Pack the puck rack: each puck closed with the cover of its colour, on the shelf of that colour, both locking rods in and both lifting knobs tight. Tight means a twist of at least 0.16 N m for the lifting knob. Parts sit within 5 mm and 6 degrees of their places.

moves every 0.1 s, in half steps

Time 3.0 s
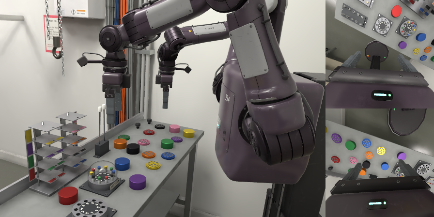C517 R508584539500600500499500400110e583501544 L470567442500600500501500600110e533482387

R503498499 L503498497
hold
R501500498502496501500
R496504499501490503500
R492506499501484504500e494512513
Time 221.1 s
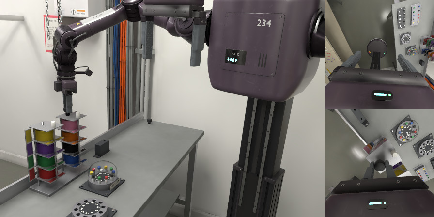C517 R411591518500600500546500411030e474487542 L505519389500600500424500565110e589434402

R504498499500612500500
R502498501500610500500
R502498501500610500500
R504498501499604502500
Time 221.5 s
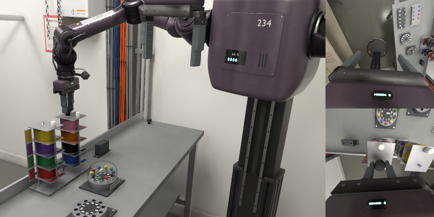C517 R411591518500600500466500406031e474489542 L505519389500600500424500565110e589434402

R504498501499566502490
R504498501500526500490
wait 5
R504498501500502500514
hold
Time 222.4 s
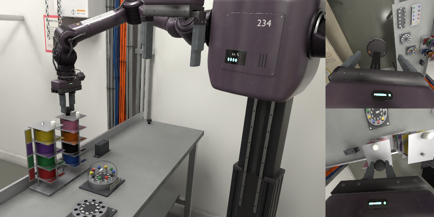C517 R411591518500600500449500414030e474490543 L505519389500600500424500565110e589434402

hold
hold
hold
hold
hold
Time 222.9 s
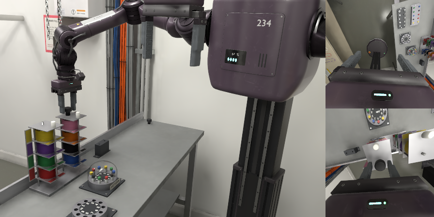C517 R411591519500600500448500415044e474490543 L505519389500600500424500565110e589434402

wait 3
R504498499
hold
hold
R504496499500460500500
R504496499499418502500
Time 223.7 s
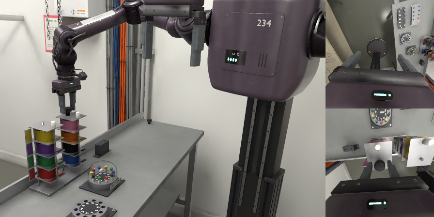C517 R411591518500600500467500406044e474490543 L505519389500600500424500565110e589434402

R504498501499404502500
R504498501500410500480
R504498499500446500500
R504498499500482500500
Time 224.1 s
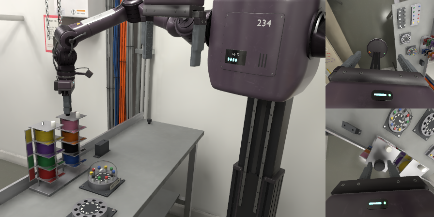C517 R411591518500600500518500402044e474488542 L505519389500600500424500565110e589434402

R504498501
hold
hold
hold
hold
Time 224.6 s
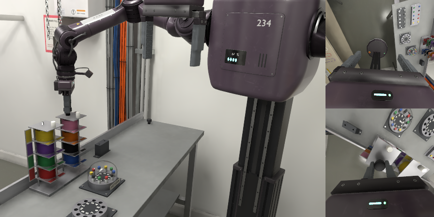C517 R411591518500600500519500402030e474488542 L505519389500600500424500565110e589434402

R504498499500508500492
R504498499500544500500
R504498499500584500500
R504498499500602500500
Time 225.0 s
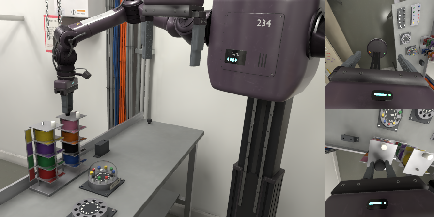C517 R411591518500600500478500403031e474489542 L505519389500600500424500565110e589434402

R504498499499598502500
R504498501499562502500
hold
R502498501500506500500
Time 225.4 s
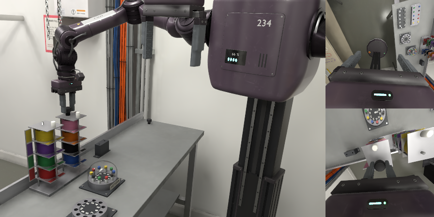C517 R411591518500600500445500416030e475490543 L505519389500600500424500565110e589434402

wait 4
R504498501500502500514
hold
hold
hold
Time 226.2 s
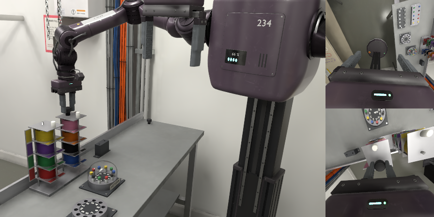C517 R411591518500600500445500417030e475490543 L505519389500600500424500565110e589434402

hold
hold
hold
hold
R504474499
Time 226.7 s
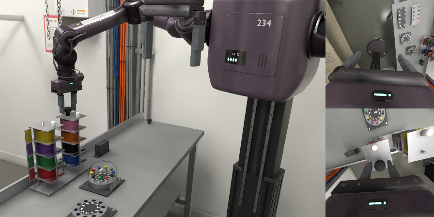C517 R411590518500600500444500417044e475490543 L505519389500600500424500565110e589434402

R504450499
R504432501
R504424501
R504430501e503480497
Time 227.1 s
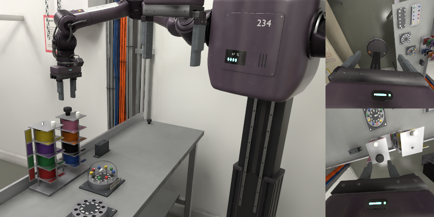C517 R410575518499600500444499417044e477485544 L505519389500600500424500565110e589434402

R504450499e499478491
R504474499
hold
hold
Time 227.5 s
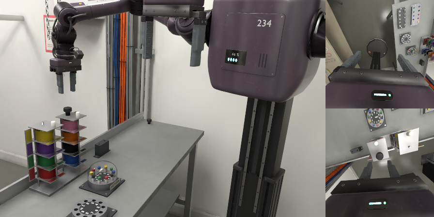C517 R411571518500600500444500417044e478481544 L505519389500600500424500565110e589434402

R504498501
B499500500
B495498499
B487494498
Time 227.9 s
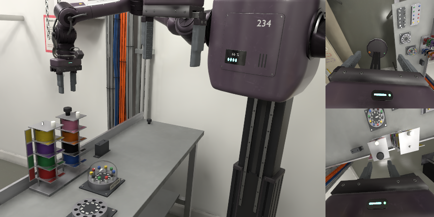C517 R411571519500600500444500417044e479481545 L505519390501600500424500565110e589434403

B477490497
B467486495
B458483493
B451480493
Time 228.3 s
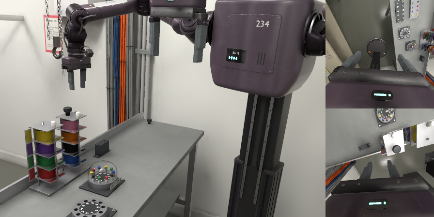C517 R417571539500600500442500418044e485481561 L509519409500600500425500566110e593433417

B447478492
B443476491
B440475491
B439475492
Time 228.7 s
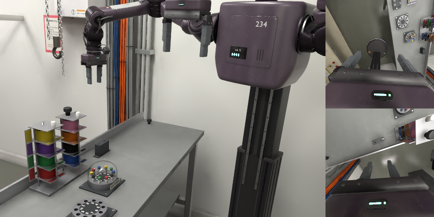C517 R428571570500600500440500420044e495481589 L517519437501600500427500568110e600434443

B440475491
B441476491
B444477492
B449479492
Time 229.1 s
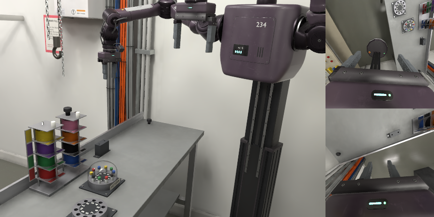C517 R439571601500600499438499421044e507481618 L525519466500600500428500570110e608434469

B456482493
B464485495
B473489496
B482493497
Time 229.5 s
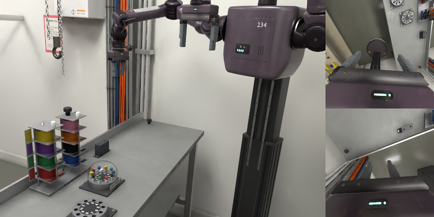C517 R446571618500600499437499422044e515482636 L529519482500600500430500571110e613434485

B492496499
hold
hold
hold
